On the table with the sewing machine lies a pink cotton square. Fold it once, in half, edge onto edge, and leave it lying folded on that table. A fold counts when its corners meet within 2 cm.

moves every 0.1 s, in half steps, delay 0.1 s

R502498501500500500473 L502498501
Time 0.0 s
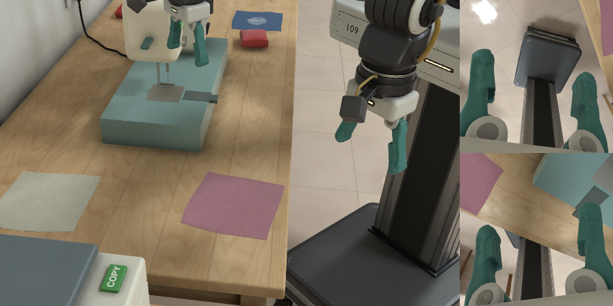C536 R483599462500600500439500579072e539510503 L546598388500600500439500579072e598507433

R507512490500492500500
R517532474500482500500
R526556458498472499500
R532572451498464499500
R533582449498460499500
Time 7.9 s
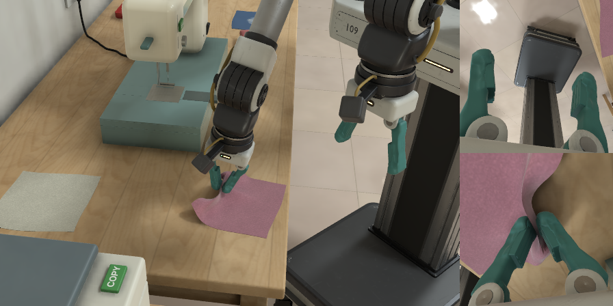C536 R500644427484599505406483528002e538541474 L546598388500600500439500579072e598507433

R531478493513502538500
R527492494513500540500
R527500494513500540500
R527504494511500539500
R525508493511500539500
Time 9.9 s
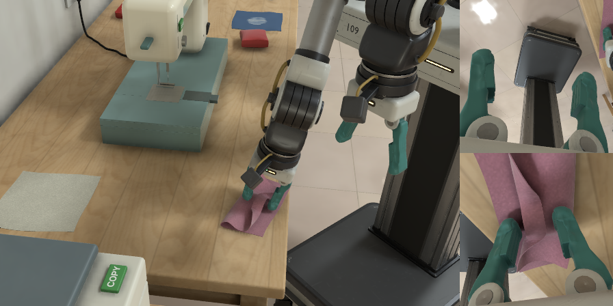C536 R515648423483598506406482530030e550540468 L546598388500600500439500579072e598507433

R511502497486500464500
R516496497491500476500
R518494495
R520490496
R522488496
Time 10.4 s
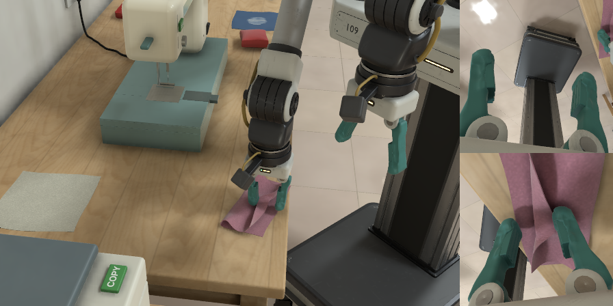C536 R519648421503600499405503530030e539541473 L546598388500600500439500579072e598507433

R523488494
R525492493
R528500492
R527504494
R518504497
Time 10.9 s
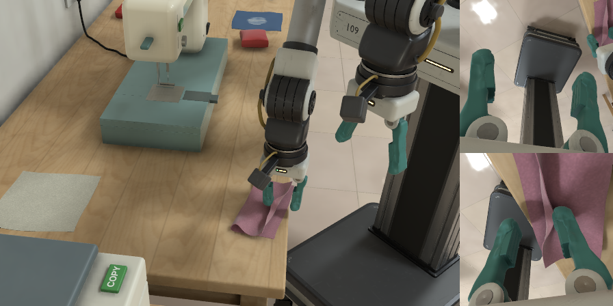C536 R525647419503600499405503530030e542539472 L546598388500600500439500579072e598507433

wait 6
R499498502
hold
hold
hold
R503468509
R504440520499500502540
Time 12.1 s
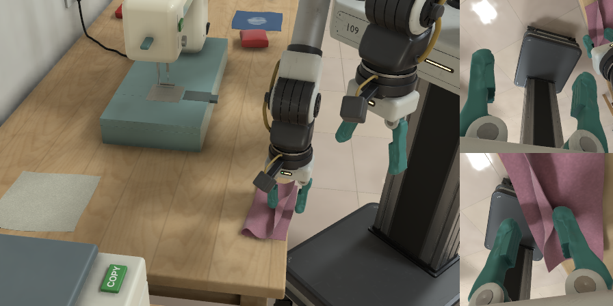C536 R526648419503600499405503530030e543539472 L546598388500600500439500579072e598507433

R500422542499500502540
R492424565501500503540
R486434584501500503539
R482446593
R482462584504500501500
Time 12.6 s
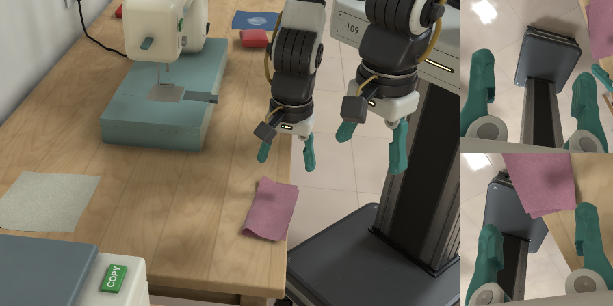C536 R526632429501600499405502530067e545522482 L546598388500600500439500579072e598507433

R484476566
R492488539
R497494516
hold
hold
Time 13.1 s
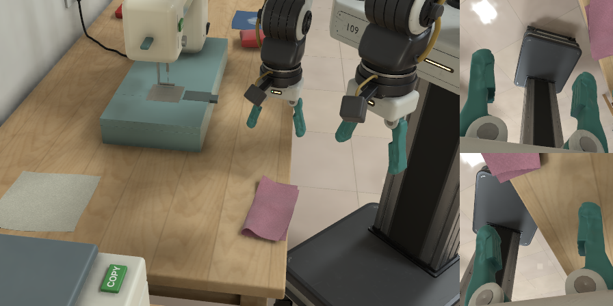C536 R522625445500600500405500530072e545514490 L546598388500600500439500579072e598507433

R502508482500500500460
R504518461499500502460
R503528444499500502460
R503534438
R503542438
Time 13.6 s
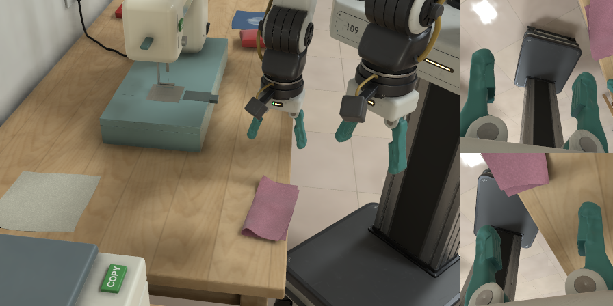C536 R522629437500600500405500530072e544518485 L546598388500600500439500579072e598507433

R503550442498498499460
R504556453498498499466
R503560463
R501554477497500501500
R501542490
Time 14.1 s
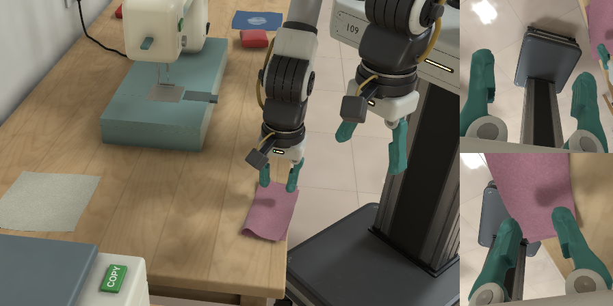C536 R523642424501600501405500530020e543534474 L546598388500600500439500579072e598507433

R501530498
R502524501
R499514502
R497504503
R489500509
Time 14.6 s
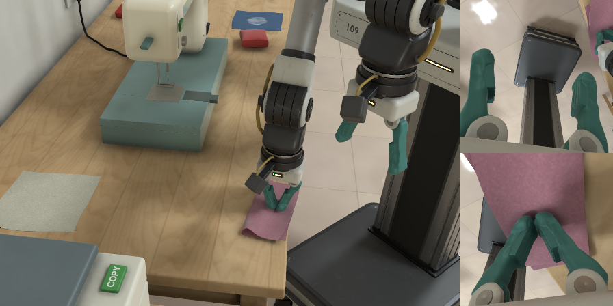C536 R523651422500600500405500530000e542541472 L546598388500600500439500579072e598507433

R481500513
R476500516
R474500515
R477500514
R482500511
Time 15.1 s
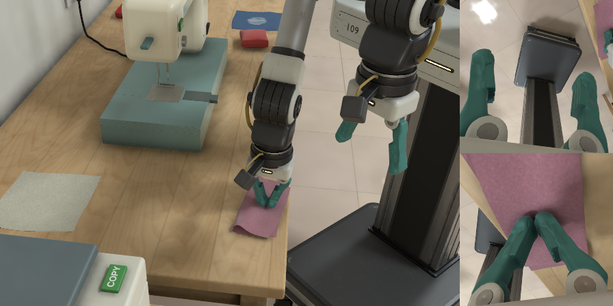C536 R518651424500600500405500530000e539541473 L546598388500600500439500579072e598507433

R491500508
hold
hold
R499500502
R499494502
R502470507
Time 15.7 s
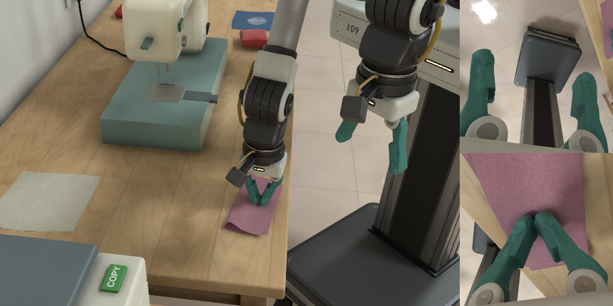C536 R516651425500600500405500530000e538541474 L546598388500600500439500579072e598507433

R505444512500500500540
R509422526500500500540
R512416542500500500540
R517420560500500500540
R520432571500500500540
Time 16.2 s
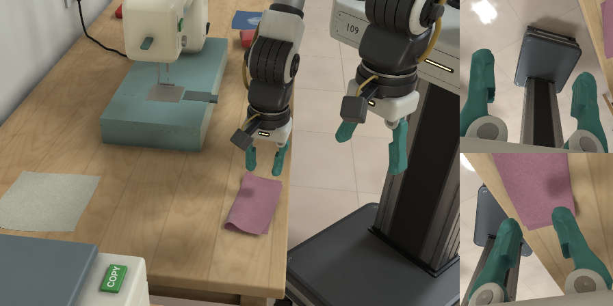C536 R517635432500600499405500530042e540528480 L546598388500600500439500579072e598507433

R518450569503500499526
R516466557503500499500
R510482535
hold
hold
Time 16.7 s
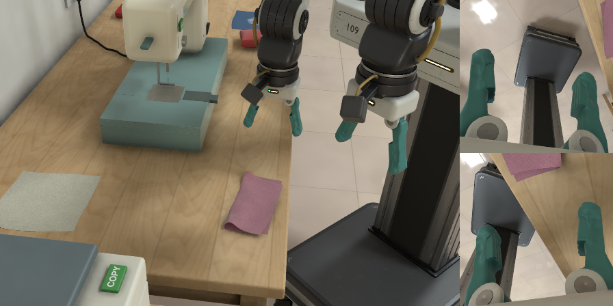C536 R521625445500600500405500530072e544514491 L546598388500600500439500579072e598507433

hold
hold
hold
hold
hold
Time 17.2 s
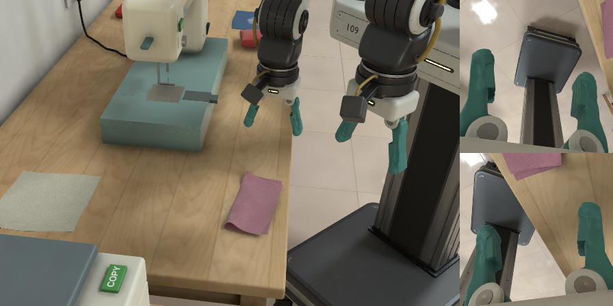C536 R521625445500600500405500530072e544514491 L546598388500600500439500579072e598507433

hold
hold
hold
hold
hold
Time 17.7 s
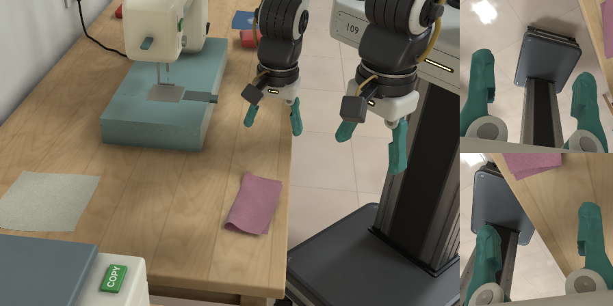C536 R521625445500600500405500530072e544514491 L546598388500600500439500579072e598507433

done
